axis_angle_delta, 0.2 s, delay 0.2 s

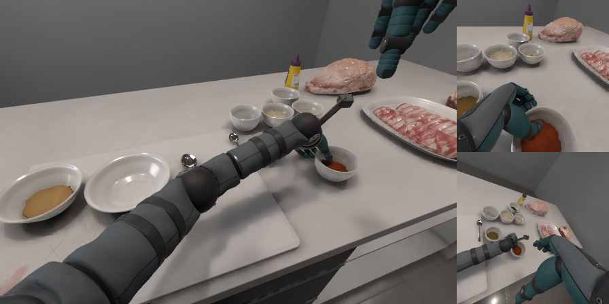R 442 -4 369, 0 0 -100, 100 0 0, 96, tips 15 -12 123, 21 106 124, 4 106 125, -13 107 122, -28 104 102. L 681 0 34, 27 -59 -76, -79 -59 17, 33, tips 15 -23 124, 21 -71 126, 4 -71 125, -12 -71 122, -27 -73 109. Camera 133 38 434, 69 34 -64, 45 -90 0

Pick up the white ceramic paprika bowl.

right position: 0.0 0.0 0.0
left position: 0.0 0.1 0.1; gripper: 3.2; thumb: 0.0 0.0 0.0; index: 0.0 0.1 -0.1; middle: 0.0 0.0 0.0; little: 0.0 0.0 0.0
